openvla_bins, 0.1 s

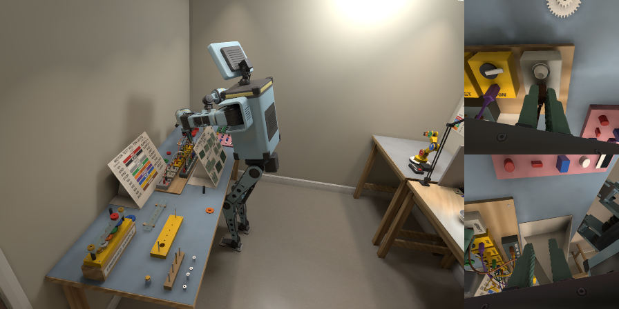R -173 -235 2039, 11 99 -11, 99 -11 7, 21. L -327 -113 2029, 16 90 40, 40 -43 81, 11. Base. Camera 995, 8 -87 -49

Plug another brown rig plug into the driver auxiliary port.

128 128 128 128 128 128 49 128 125 127 128 128 128 0 128 128 128
